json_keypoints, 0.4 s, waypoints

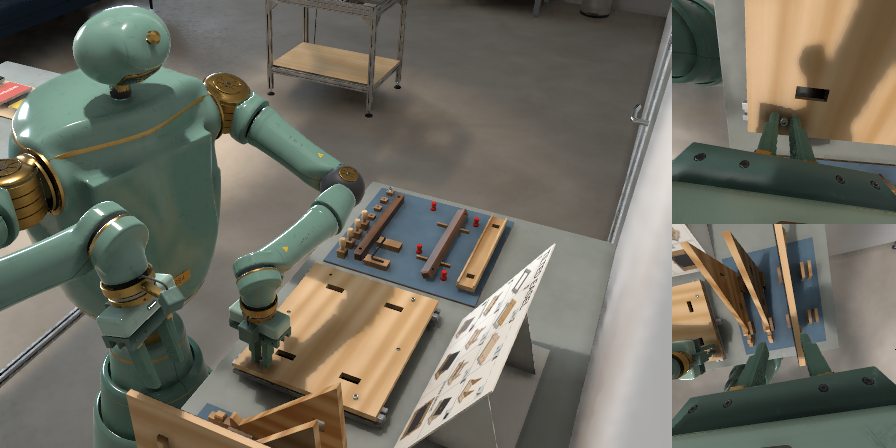R 472 -279 314, 26 5 -97, 27 -96 2, 45. L 375 5 49, 0 1 -100, 99 12 0, 16. Base. Camera 1084 -680 1037, -51 65 -56, 78 63 2
{"right": {"points": [440.9, -285.1, 430.3, 463.1, -247.9, 313.8, 480.4, -310.5, 315.2]}, "left": {"points": [375.0, 3.9, 169.2, 392.5, 7.0, 49.1, 357.2, 2.6, 49.2]}, "base": [0.0, 0.0, 0.000]}

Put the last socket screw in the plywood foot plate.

{"right": {"points": [440.8, -285.2, 430.3, 463.0, -248.0, 313.8, 480.3, -310.6, 315.2]}, "left": {"points": [375.0, 5.1, 187.6, 395.4, 8.5, 67.6, 354.4, 3.4, 67.6]}, "base": [0.1, -0.1, 0.000]}
